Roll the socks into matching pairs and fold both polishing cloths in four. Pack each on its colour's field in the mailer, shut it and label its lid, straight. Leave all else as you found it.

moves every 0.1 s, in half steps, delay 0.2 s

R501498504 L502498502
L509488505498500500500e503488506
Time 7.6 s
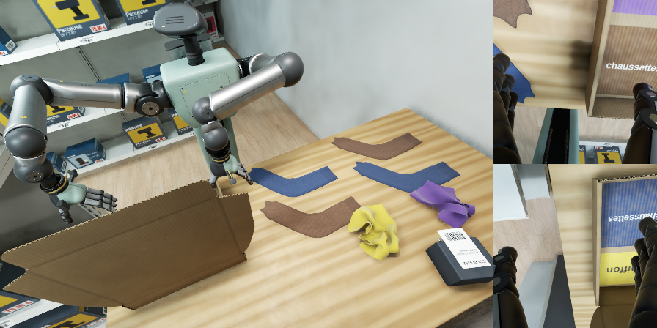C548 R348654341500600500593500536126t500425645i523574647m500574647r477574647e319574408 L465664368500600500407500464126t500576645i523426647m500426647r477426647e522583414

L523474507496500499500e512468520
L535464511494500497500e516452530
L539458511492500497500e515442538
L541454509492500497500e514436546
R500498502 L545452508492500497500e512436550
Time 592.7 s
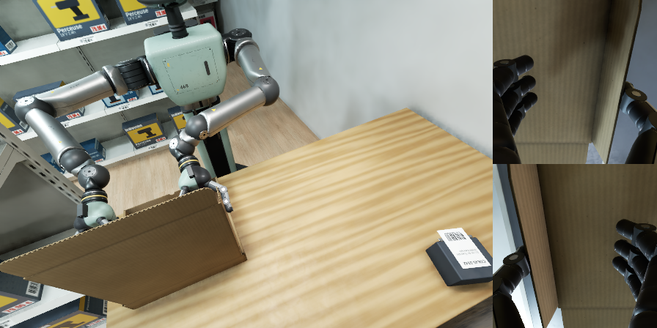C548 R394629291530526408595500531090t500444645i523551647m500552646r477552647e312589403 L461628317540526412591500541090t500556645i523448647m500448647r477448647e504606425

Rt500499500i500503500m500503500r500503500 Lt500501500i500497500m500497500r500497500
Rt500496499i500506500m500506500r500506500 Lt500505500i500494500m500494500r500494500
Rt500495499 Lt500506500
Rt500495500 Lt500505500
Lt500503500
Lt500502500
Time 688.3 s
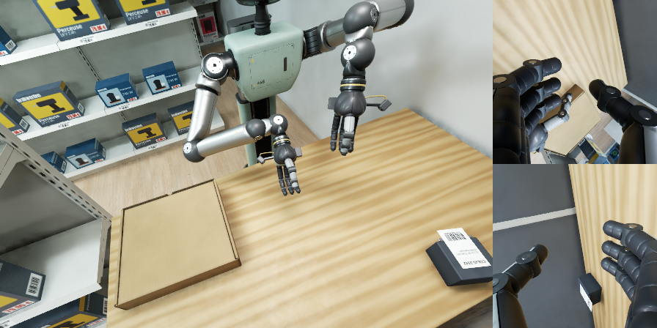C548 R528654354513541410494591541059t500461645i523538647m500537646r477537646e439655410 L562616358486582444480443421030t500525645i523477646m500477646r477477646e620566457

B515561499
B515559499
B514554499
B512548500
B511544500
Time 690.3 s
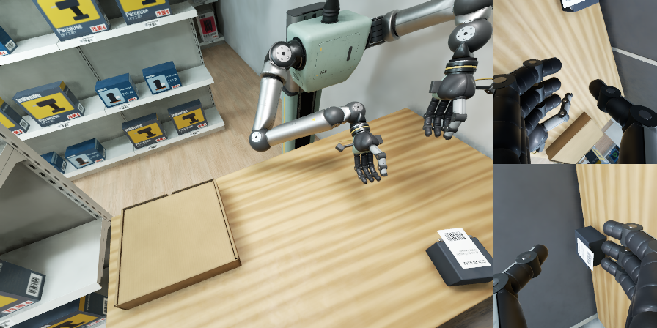C548 R588654360513541410494591541059t500461645i523538647m500537646r477537646e496655417 L622616365486582444479443421030t500525645i523477646m500477646r477477646e677566462

R546512500496502499500t500503500
R548516500496502499500t500501500
R549518498494502499500t500502500
R549520496494502499500t500505500i500497500m500497500r500497500
R551520495494500499500t500503500
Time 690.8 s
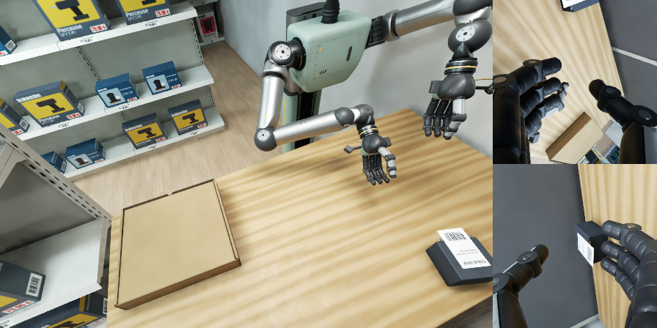C548 R597656360512538408495592538057t500462645i523536647m500537646r477537646e503648410 L622616365486582444479443421030t500525645i523477646m500477646r477477646e677566462

R551522495494500499500i500498500m500499500r500499500
R552522491494502499500t500506500i500496500m500497500r500497500
R552524487494502499500t500503500i500497500
R551524482494500499500t500502500i500499500m500499500r500499500
R549526482494500499500t500505499i500497499m500497500r500497500
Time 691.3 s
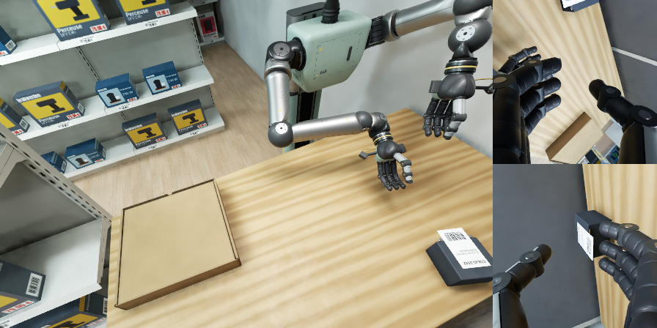C548 R611663357511532406496595532052t500465645i523534647m500535646r477535646e517637403 L622616365486582444479443421030t500525645i523477646m500477646r477477646e677565462

R547528480494502499500t500501500i500498500
R545528480494500499500t500502500i500499500m500499500r500499500
R543526477492500499500t500505500i500497500m500497500r500497500
R544530473492500499500t500502500
R542530473494500497500t500501500i500499500m500499500r500499500
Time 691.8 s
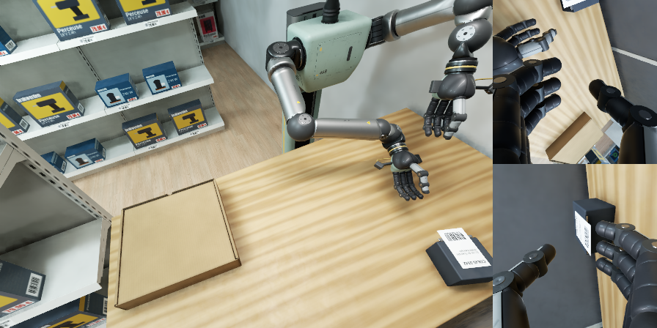C548 R624670351510526404497597526044t500469645i523530646m500531646r477531646e534629401 L622616365486582444479443421030t500525645i523477646m500477646r477477646e677565462

R536526472494500497500t500504500i500497500m500497500r500497500
R532526474494500499500t500500501
R529524476494500499500t500502500i500499500m500499500r500499500
R525522477494500499500t500505499i500497500m500497500r500497500
R519518478t500500499i500499500
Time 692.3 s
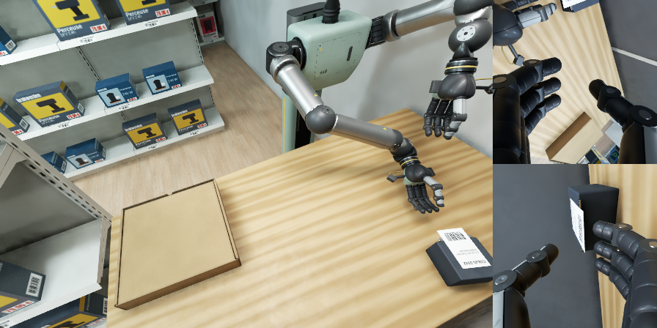C548 R636679342509519402498598518037t500473645i523527646m500528646r477528646e553626405 L623616365486582444479443421030t500525645i523477646m500477646r477477646e677565462

R509510489498498500500t500503499i500498500m500498500r500498500
Rt500498500i500500501
R498498502500500500500t500498501
hold
R498498502
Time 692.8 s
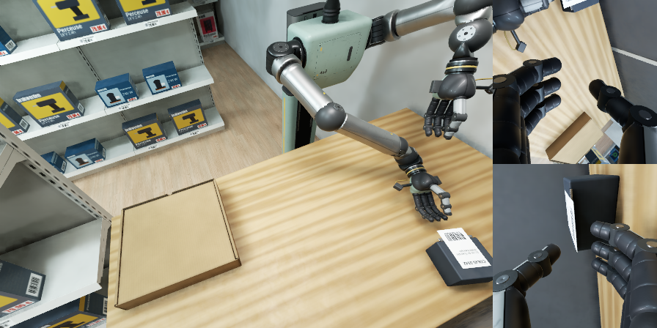C548 R640683338510516402498599515033t500475644i523525646m500526646r477526646e558627408 L623616365486582444479443421030t500525645i523477646m500477646r477477646e678565462

Rt500501500i500498499m500499500r500499500
R499500494t500503499i500497499
R502504484498502500500t500506499i500496499m500497500r500497500
R503508478498504500500t500502500i500498500
R503508476498504500500t500501500i500499500m500499500r500499500
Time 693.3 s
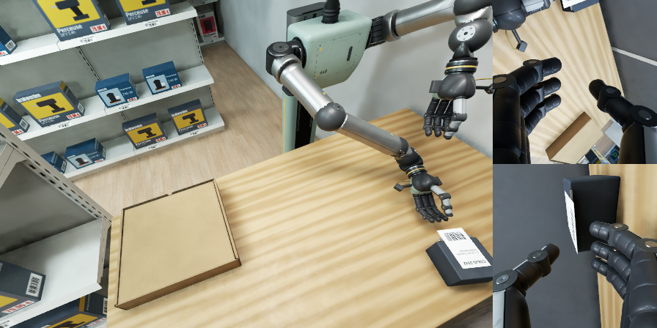C548 R640683337509516402499599516033t500474645i523524646m500525646r477525646e558627408 L623616365486582444479443421030t500525645i523477646m500477646r477477646e678565462

R502506472498504500500t500505499i500497499m500497499r500497499
R500504472498504500500t500502500i500497500m500498500r500498500
R499504474t500501500i500499500m500499500r500499500
R499502474t500503499i500499500m500498500r500498500
R499500476t500501501i500499501
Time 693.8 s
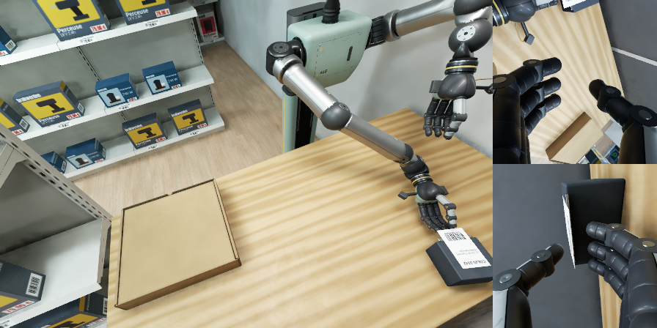C548 R641685329505514401499599514025t500479644i523520646m500522646r477522646e564630412 L623616365486582444479443421030t500525645i523477646m500477646r477477646e678565462

R498498482i500499500m500500501r500500501
R499498492t500504500i500497500m500498500r500498500
Rt500500501i500499500
R498498502t500499500m500498500r500498500
hold
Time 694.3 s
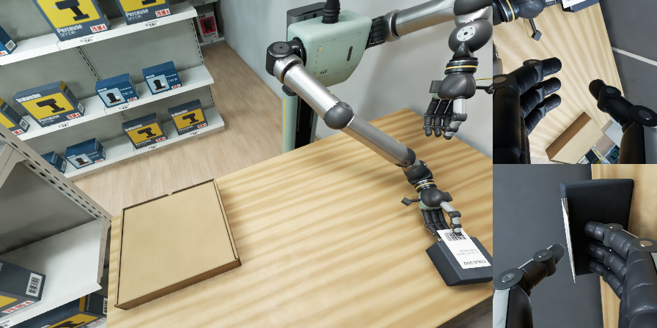C548 R642686324505514401499599514021t500481645i523519647m500520646r477520646e568632415 L623616365486582444479443421030t500525645i523477646m500477646r477477646e678565462

Rt500501500i500498500
R496496503t500501500i500499500
Rt500505499i500498500m500498500r500498500
R496494501t500501500m500499500r500499500
R496494501t500503500i500496500m500495500r500495500
Rt500504500i500495500m500495500r500495500
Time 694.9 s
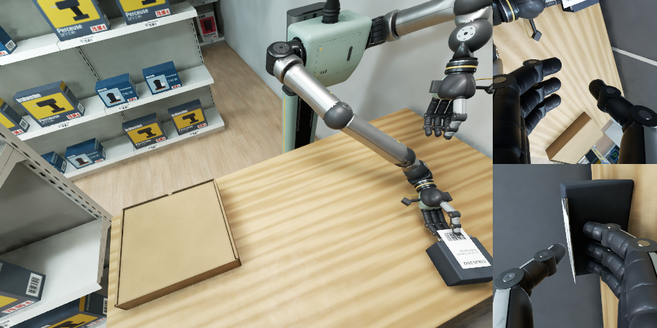C548 R641686324505514401499599514019t500482645i523517647m500519647r477519647e568632415 L623616365486582444479443421030t500525645i523477646m500477646r477477646e678565462

Ri500495500m500495500r500495500
Rt500504500i500495500m500495500r500495500
Rt500504500i500495500m500495500r500495500
Rt500504500i500495500m500495500r500495500
Rt500504500i500495500m500495500r500495500
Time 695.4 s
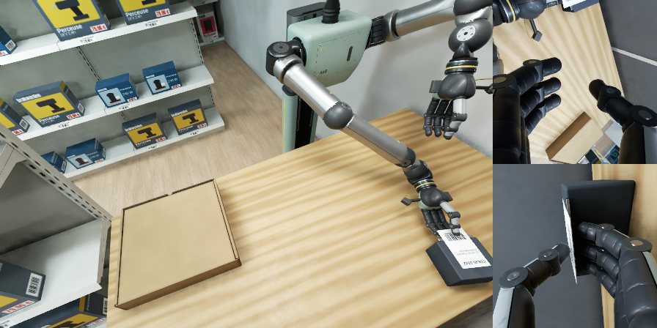C548 R641685324505514401499599514009t500486645i523511647m500512647r477512647e567632414 L623616365486582444479443421030t500525645i523477646m500477646r477477646e678565462

Rt500504500i500495500m500495500r500495500
Rt500501500i500499500m500499500r500499500
Rt500504498i500498499m500499499r500499499
Rt500509496i500497498m500497498r500497498
Rt500513493i500494497m500494497r500494497
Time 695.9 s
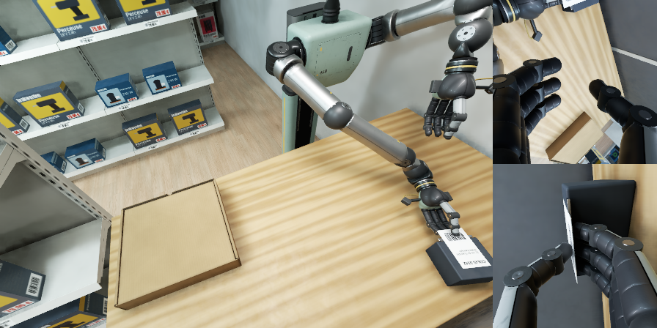C548 R641685324505514401499599514000t500489645i523506647m500507647r477507647e567632414 L623616365486582444479443421030t500525645i523477646m500477646r477477646e678565462

hold
Rt500513494i500495498m500494498r500495498
R497496504t500512495r500497499
R497492504
R498486502
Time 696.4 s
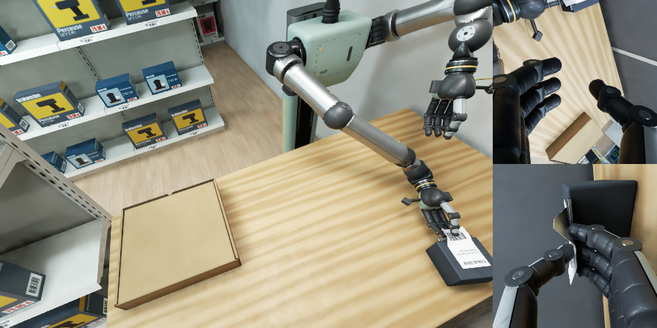C548 R641685323505514401499599514000t500492644i523503645m500505646r477503645e567631414 L623616365486582444479443421030t500525645i523477646m500477646r477477646e678565462

R500480502i500494498m500493497r500495498
R498476502500500500500i500493497m500491496r500494497
R498472500502500498500t500509495i500491496r500492496
R498470500502500498500t500509495i500492496m500491496r500493497
R498472502504500501500i500495498r500490496
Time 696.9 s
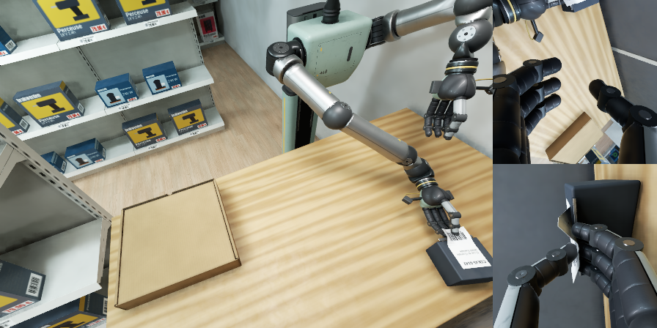C548 R641683323505516401499599516000t500495643i523506647m500508647r477507647e566630413 L623616365486582445479443421030t500525645i523477646m500477646r477477646e678565462

R497470504504500501500i500502502r500486494
R497474504504500499500i500499500r500487495
R497478504504500499500m500489496r500483493
R497482504504500499500t500504498m500490496r500478490
R497484504504500497500i500499499r500475489
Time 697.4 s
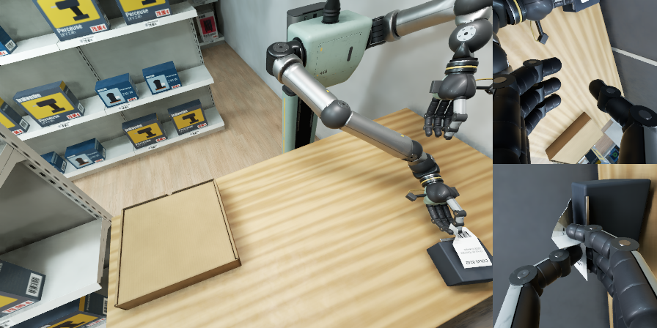C548 R641678323505521402498598521000t500499641i523500644m500510648r477519651e563626410 L623616365486582444479443421030t500525645i523477646m500477646r477477646e678565463

R497484504m500490496
R497486504502500498500i500501500
Ri500499500
Rr500474489
Rt500505498m500489496r500497500
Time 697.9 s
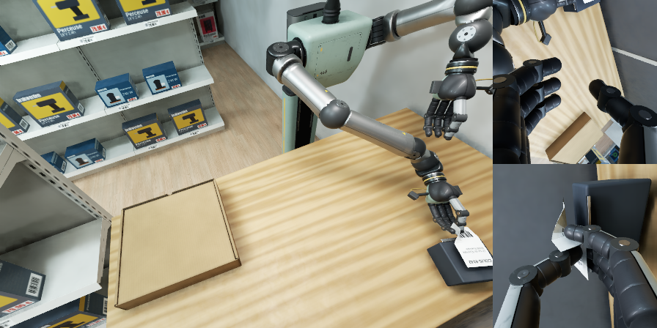C548 R641676322505524403499597524000t500499641i523499644m500510648r477508647e562625409 L623616365486582444479443421030t500525645i523477646m500477646r477477646e678565463

Rr500502502
R497498510
R495484526t500506498i500499500m500488496r500501501
R491472535m500487495
R489472539t500506497r500499500
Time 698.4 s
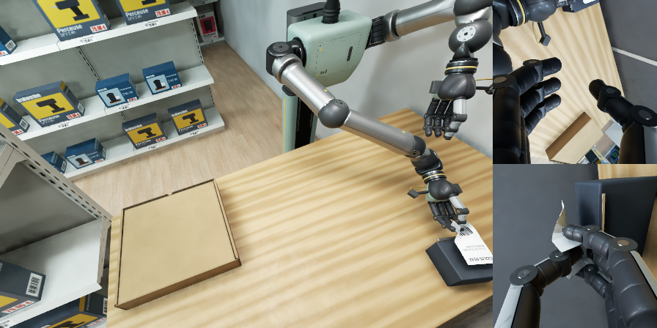C548 R641675325505524403499597524000t500500641i523498644m500511648r477498643e560624408 L623616365486582445479443421030t500525645i523477646m500477646r477477646e678565462

R485474536i500498500m500486495
R485474536t500506497
R481474538
R475476539502498500500t500507497r500499500
R467478536502494500500
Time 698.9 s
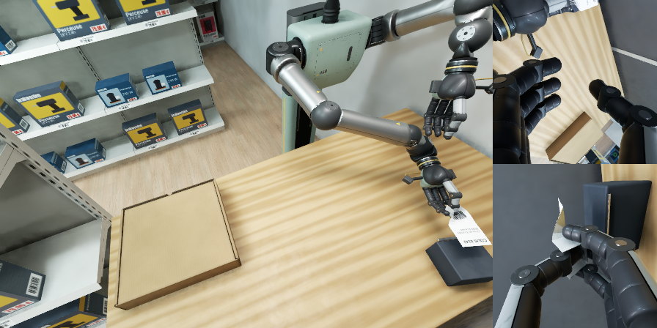C548 R638668334505525403499597525000t500500641i523497644m500511649r477497643e554623405 L623616365486582444479443421030t500525645i523477646m500477646r477477646e678565462

R460480531502494500500
R450482530502494500500m500485494r500499500
R442484527502494500500
R436484524502494500500
R430484523504494501500
